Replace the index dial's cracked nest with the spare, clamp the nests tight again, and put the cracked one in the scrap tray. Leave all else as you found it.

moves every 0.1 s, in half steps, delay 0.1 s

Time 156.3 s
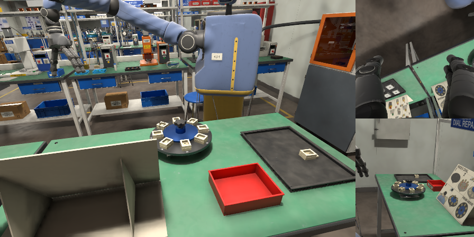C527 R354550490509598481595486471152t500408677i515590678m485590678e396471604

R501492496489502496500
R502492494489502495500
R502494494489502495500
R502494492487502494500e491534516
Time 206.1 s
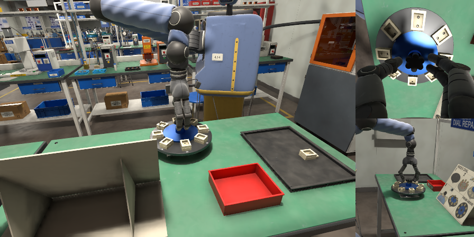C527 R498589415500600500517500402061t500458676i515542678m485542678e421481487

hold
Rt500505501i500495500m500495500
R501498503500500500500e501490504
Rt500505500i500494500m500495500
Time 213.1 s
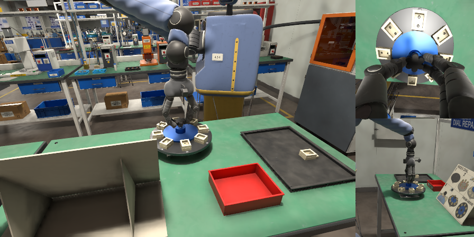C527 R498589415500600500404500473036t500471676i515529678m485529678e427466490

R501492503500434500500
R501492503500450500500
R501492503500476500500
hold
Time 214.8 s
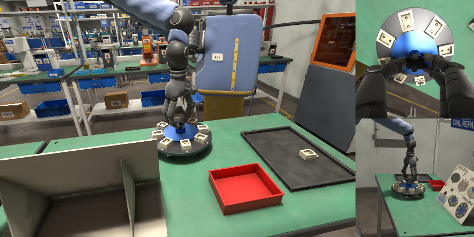C527 R498589415500600500423500436038t500470677i515530678m485530678e428464490

Rt500498500i500503500m500503500
Rt500497500i500504500m500504500
Rt500490500i500509500m500509500
Rt500488500i500509500m500509500
Rt500492500
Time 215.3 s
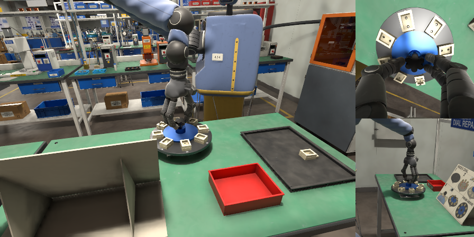C527 R498589415500600500423500436052t500462677i515537678m485537678e428464490

R503496503
hold
hold
hold
R502496501500528500500
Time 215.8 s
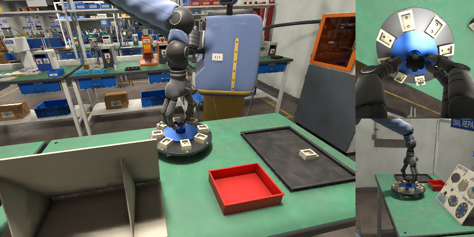C527 R498589415500600500423500436062t500457677i515541678m485541678e428464490

R502494501500566500500
R502494501500588500500
R502494501500596500500e490518497
R502496501500598500500
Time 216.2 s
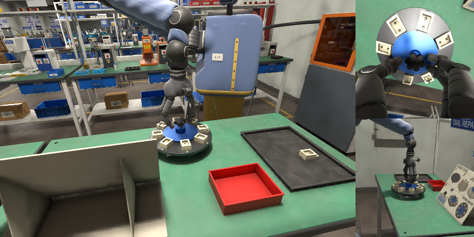C527 R498588415500600500405500470062t500457677i515541678m485541678e426467490

R502496501499600502500
R502498501500600500500
R502498501500600500500e491520495
R501498503502600501500
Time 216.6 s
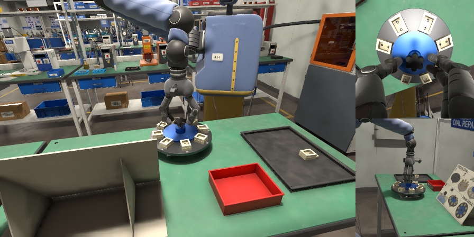C527 R498588415500600500409500541062t500457677i515541678m485541678e424471490

R504496501500600500500
R504496501500600500500e492522498
R503498503500600500500
R503498503500600500500
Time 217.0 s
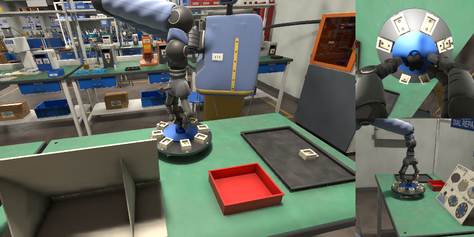C527 R498588415500600500460500592062t500457677i515541678m485541678e423474489

R501498503500600500500e494520494
R502498501502600501500
R504496501502600501500
R503498503500600500500e495520496
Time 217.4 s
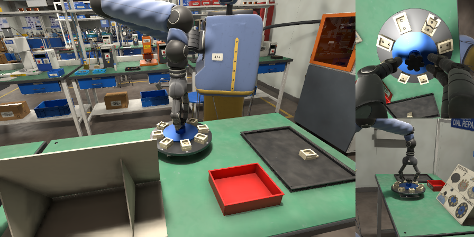C527 R498588415501600500531500595062t500457677i515541678m485541678e421478488

R502496501499600502500e496510499
R501498503500596500500e506486502
R504498501500592500500e506486502
R503496503500594500500
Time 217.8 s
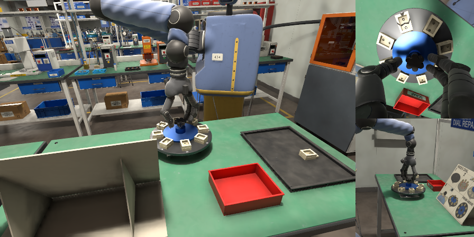C527 R498588415500600500586500551062t500457677i515541678m485541678e421479488

R501498503500598500500e494518498
R499498502500598500500
R504496501500596500500e499506497
R504498501500592500500e506484500
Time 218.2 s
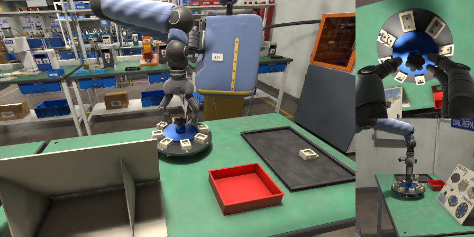C527 R498588415500600500598500483062t500457677i515541678m485541678e421480488

R504496501500594500500e506486502
R504496501500598500500
R502498501500600500500e492522498
R500500500500600500500
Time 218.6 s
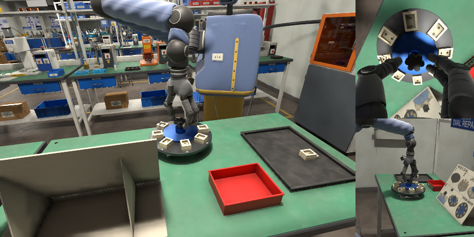C527 R498588415500600500564500424062t500457677i515541678m485541678e421478488

R502498501500578500500
R503498503500540500500
R503496503
hold
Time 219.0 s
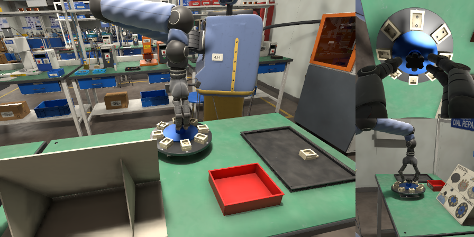C527 R498588415500600500516500401062t500457677i515541678m485541678e420482487

hold
R502498501t500505500i500495500m500495500e504488501
R502500501e508482502
Rt500505500i500495500m500495500
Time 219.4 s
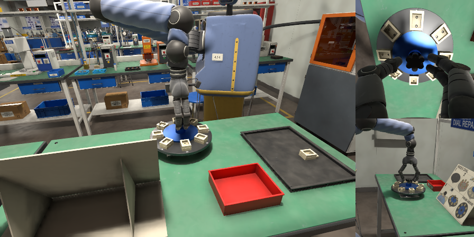C527 R498588415500600500516500401060t500458677i515541678m485540678e421481488

Rt500505500i500495500m500495500
Rt500505500i500495500m500495500
Rt500506500i500495500m500495500
Rt500506500i500495500m500495500
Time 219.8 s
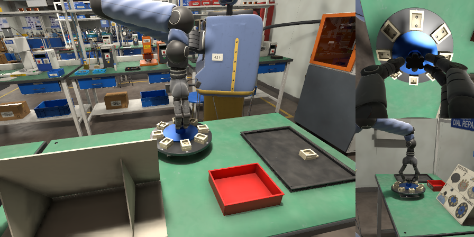C527 R498589415500600500516500401047t500464677i515534678m485534678e421479488

Rt500506500i500495500m500495500
Rt500502500i500499500m500499500
Rt500510497i500492498m500493498
Rt500520493i500485495m500485495
Rt500528489i500478493m500478493
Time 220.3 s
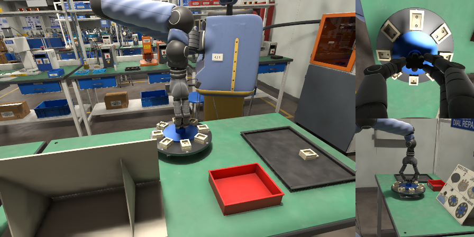C527 R498589415500600500516500401038t500470677i515530678m485530678e421479488

hold
Ri500478493
R504494501500494500500
R504494501500472500500
R504494501500448500500
